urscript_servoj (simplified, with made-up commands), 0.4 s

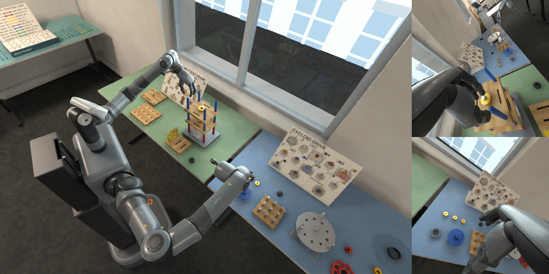R joints 69 109 -66 106 -83 53 -161, 538 -360 305, 0 0 -100, 100 0 0, 96, tips 17 -13 122, 29 106 123, 6 107 125, -18 107 121. L joints 53 56 -10 98 90 -96 -16, 597 234 384, 2 -3 -100, -53 85 -3, 33, tips 17 -22 123, 26 -71 125, 6 -71 125, -13 -41 66. Torso joints 592. Base. Camera 140 -670 1207, 35 52 -78, 85 -52 3
right: servoj([1.2071, 1.8939, -1.1434, 1.8438, -1.4487, 0.9332, -2.8177])
right: rq_move(0)
right: set_thumb([0.017, -0.013, 0.122])
right: set_index([0.029, 0.106, 0.123])
right: set_middle([0.006, 0.107, 0.125])
right: set_ring([-0.018, 0.107, 0.121])
left: servoj([0.9330, 0.9837, -0.1783, 1.7031, 1.5711, -1.6673, -0.2730])
left: rq_move(169)
left: set_thumb([0.017, -0.022, 0.123])
left: set_index([0.026, -0.071, 0.125])
left: set_middle([0.006, -0.071, 0.125])
left: set_ring([-0.013, -0.041, 0.066])
set_torso([0.592])
set_base([0.000, 0.000, 0.0000])

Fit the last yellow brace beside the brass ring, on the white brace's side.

right: servoj([1.2067, 1.8952, -1.1437, 1.8439, -1.4469, 0.9322, -2.8192])
left: servoj([0.9395, 0.9841, -0.1787, 1.6997, 1.5737, -1.6722, -0.2712])
left: rq_move(168)
left: set_index([0.026, -0.070, 0.125])
set_base([0.000, 0.000, -0.0003])
